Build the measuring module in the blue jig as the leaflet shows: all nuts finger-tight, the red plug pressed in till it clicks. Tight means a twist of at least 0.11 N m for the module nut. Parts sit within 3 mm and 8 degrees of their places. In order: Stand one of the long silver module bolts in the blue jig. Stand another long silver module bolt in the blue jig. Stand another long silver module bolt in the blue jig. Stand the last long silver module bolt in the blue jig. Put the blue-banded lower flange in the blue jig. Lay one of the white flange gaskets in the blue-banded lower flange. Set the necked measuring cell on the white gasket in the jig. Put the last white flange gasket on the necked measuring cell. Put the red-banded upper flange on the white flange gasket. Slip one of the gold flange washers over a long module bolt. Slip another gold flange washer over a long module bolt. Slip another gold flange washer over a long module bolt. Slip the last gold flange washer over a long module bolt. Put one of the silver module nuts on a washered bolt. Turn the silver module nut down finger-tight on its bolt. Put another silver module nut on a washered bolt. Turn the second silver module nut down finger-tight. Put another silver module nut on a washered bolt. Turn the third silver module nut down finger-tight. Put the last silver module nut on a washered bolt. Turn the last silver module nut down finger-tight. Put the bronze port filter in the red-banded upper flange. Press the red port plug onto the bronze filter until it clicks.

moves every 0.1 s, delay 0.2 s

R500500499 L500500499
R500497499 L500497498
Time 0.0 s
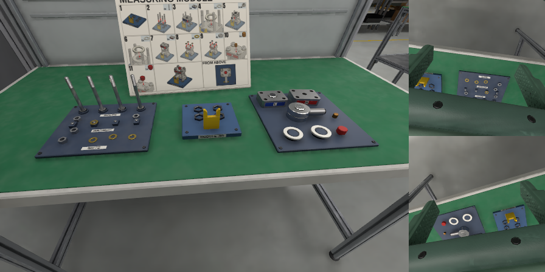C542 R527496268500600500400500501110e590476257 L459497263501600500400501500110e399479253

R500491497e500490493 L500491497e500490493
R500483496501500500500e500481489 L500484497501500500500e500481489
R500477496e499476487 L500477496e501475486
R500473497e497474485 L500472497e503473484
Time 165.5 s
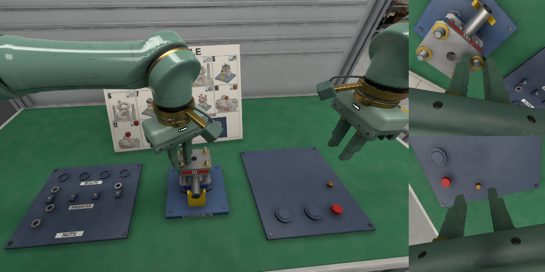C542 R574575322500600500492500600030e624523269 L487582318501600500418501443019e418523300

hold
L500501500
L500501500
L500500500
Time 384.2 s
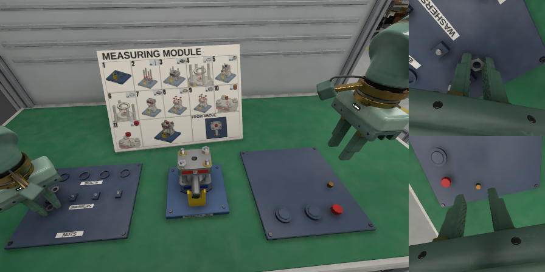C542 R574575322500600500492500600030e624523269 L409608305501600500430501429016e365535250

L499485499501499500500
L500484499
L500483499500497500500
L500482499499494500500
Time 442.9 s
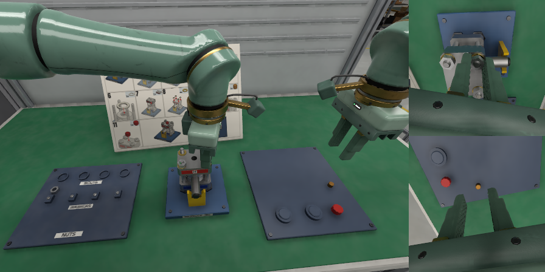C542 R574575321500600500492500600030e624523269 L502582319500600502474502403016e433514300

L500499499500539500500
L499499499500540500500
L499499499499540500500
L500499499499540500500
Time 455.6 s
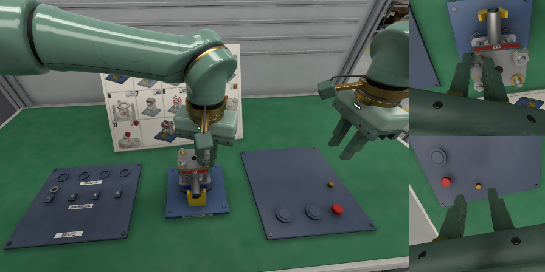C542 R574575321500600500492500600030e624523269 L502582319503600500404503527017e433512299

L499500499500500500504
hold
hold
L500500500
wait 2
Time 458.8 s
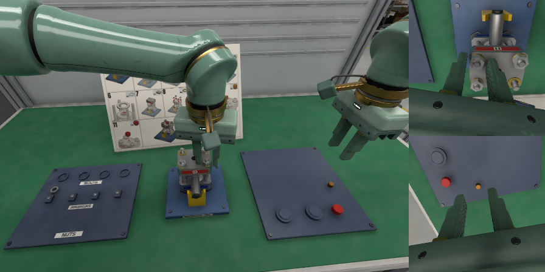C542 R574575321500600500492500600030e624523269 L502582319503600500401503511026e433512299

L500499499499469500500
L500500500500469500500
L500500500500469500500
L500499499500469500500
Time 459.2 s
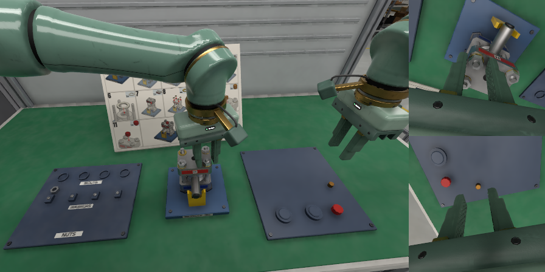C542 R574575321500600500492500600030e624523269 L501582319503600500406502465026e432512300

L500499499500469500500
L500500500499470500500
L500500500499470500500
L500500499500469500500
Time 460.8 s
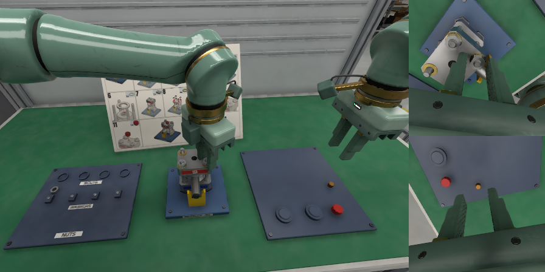C542 R574575321500600500492500600030e624523269 L502582319501600501560500420026e432515300

L500500500499469500500
L500500500500469500500
L500499500500474500500
L500499499500486500500
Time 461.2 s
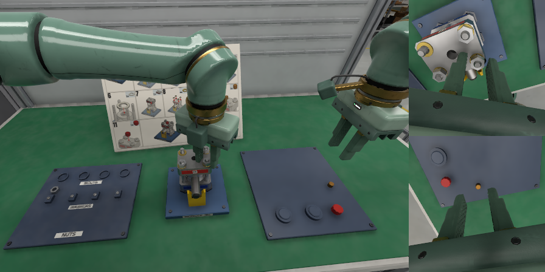C542 R574575321500600500492500600030e624523269 L502582319500600500590500456026e432516301

hold
hold
hold
hold
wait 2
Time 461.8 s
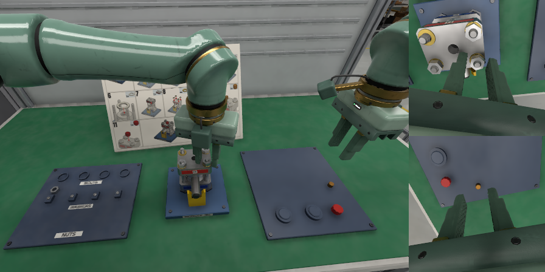C542 R574575321500600500492500600030e624523269 L502582319500600500596500473026e432517301

L500500500500500500495
hold
L499499499500500500495
L499499499
L500499500500500500495
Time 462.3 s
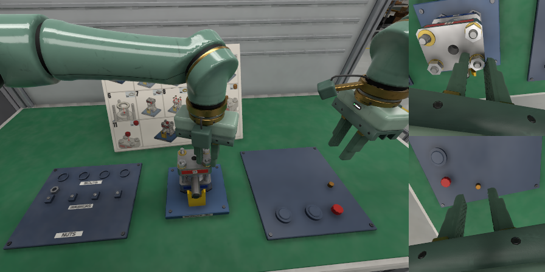C542 R574575321500600500492500600030e624523269 L502582319500600500596500473016e432517301

hold
L500499499500500500495
L499499499500500500504
hold
hold
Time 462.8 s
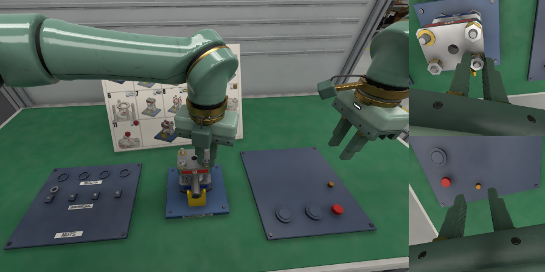C542 R574575321500600500492500600030e624523269 L502582319500600500596500473016e432517301

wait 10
L500499500500502500500
L500499500500508500500
L500499499500513500500
L500499499501516500500
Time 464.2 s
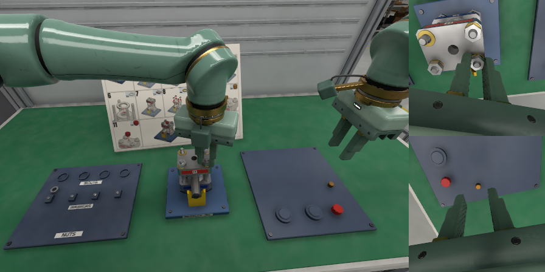C542 R574575321500600500492500600030e624523269 L502582319500600500595500470016e432517301

L500499499501516500500
L500499500500515500500
L500499500500515500500
L500499499501516499500
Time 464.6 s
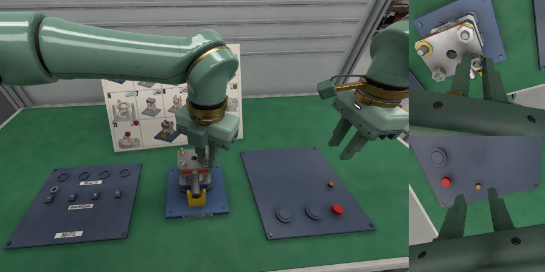C542 R574575321500600500492500600030e624523269 L502582319500600501586500449016e432516301

L499499499501516499500
L499499500500515500500
L500499500500515500500
L500499499501515500500
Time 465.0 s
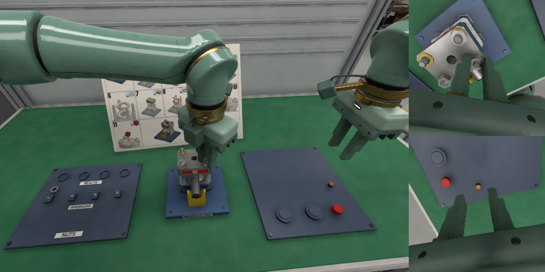C542 R574575321500600500492500600030e624523269 L502582319501600501572500431016e432516301

L500499499501515500500
L500499500500516500500
L500499500500516500500
L500499499501515500500
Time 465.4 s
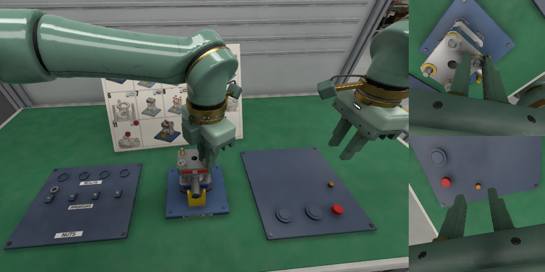C542 R574575321500600500492500600030e624523269 L502582319501600501554500416016e432515300

L500499499501515500500
L500499500500515500500
L500499500500513500500
hold
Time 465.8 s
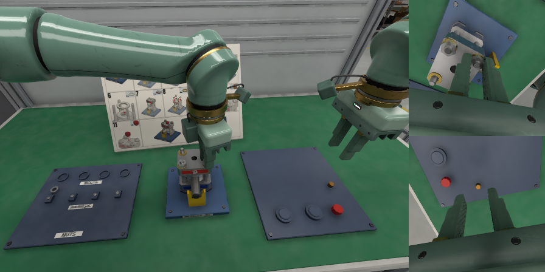C542 R574575321500600500492500600030e624523269 L502582319501600501533501406016e432515300

L499499499501502499500
hold
L500499500500500500500
hold
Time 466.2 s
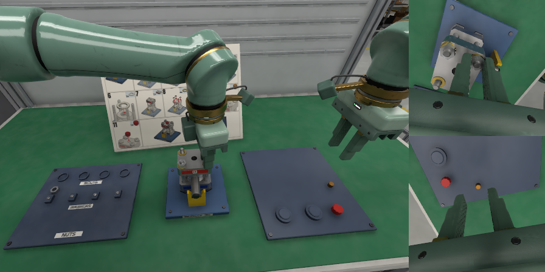C542 R574575321500600500492500600030e624523269 L502582319502600501525501403016e432515300

hold
L500499499501506500500
L500499499501522500500
L500499499501535500500
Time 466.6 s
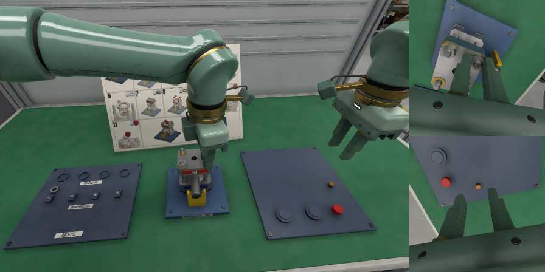C542 R574575321500600500492500600030e624523269 L502582319501600501524500403016e432515300

L500499499500540500500
L500499500500540499500
L500499500501540499500
L500499499501540499500
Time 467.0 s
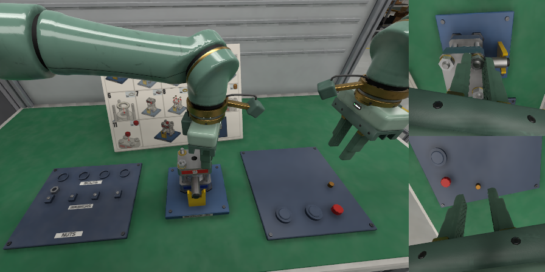C542 R574575321500600500492500600030e624523269 L502582319501600501473501404016e433514300

L500499499501540500500
L500499499501540500500
L500499499501541500500
L499499499501541500500
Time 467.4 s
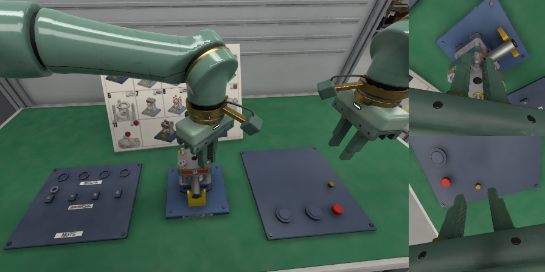C542 R574575321500600500492500600030e624523269 L502582319502600500424502435016e433513300

L499499499501540500500
L500500500501540499500
L500500500501540500500
L499499499501541500500
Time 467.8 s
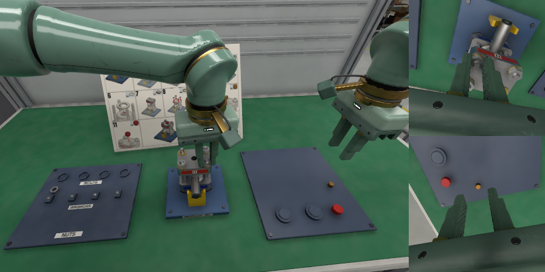C542 R574575321500600500492500600030e624523269 L501582319503600500400503490016e432512299

L499499499500534500500
L499499499500518500500
hold
L500499499500501500500
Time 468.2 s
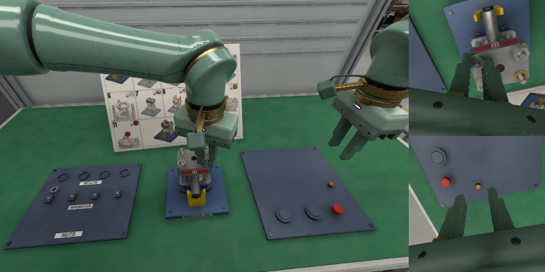C542 R574575321500600500492500600030e624523269 L501582319503600499409503542016e432512299

hold
hold
L500499499500500500514
L500499499500500500510
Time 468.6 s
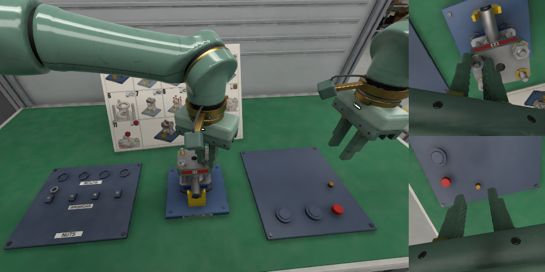C542 R574575321500600500492500600030e624523269 L502582319502600499410503544016e433512299

hold
hold
hold
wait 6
L500500500500495500500
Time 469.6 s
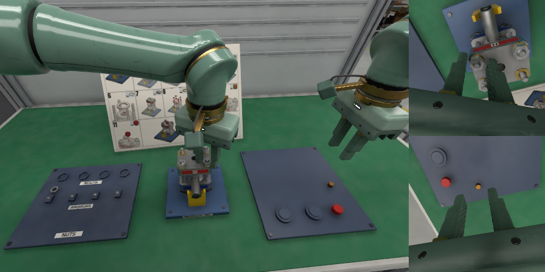C542 R574575321500600500492500600030e624523269 L502582319502600499410503544026e433512299

L500500500500483500500
L499500500500473500500
L499499499500470500500
L500499499499469500500
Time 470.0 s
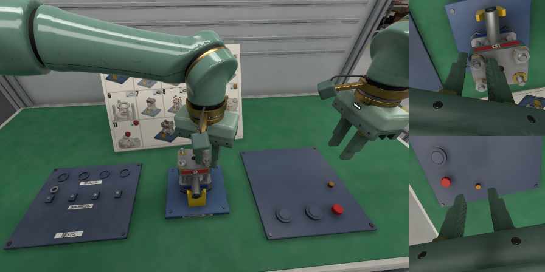C542 R574575321500600500492500600030e624523269 L502582319502600499404503528026e433512299

L500499499499469500500
L500500500500469500500
L500500500500469500500
L501499499499469500500
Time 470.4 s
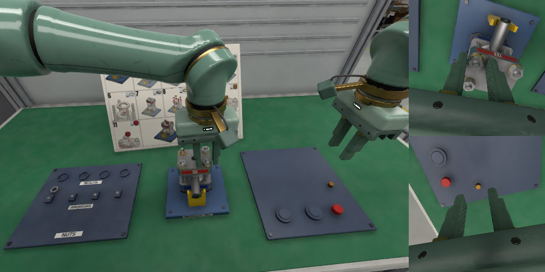C542 R574575321500600500492500600030e624523269 L501582319502600500402502482026e433512300

L500499499499469500500
L500500500500469500500
L500500500500470500500
L500499499500470500500
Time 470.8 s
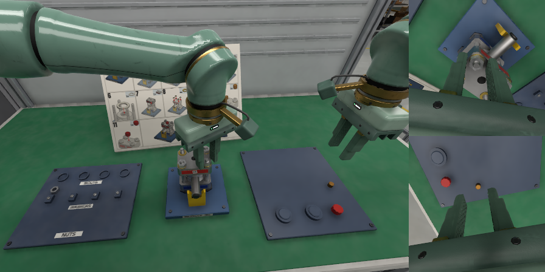C542 R574575321500600500492500600030e624523269 L501582319502600500420502440026e433513300

L499499499500469500500
L499500499500469500500
L500500500499469500500
L500499500499469500500
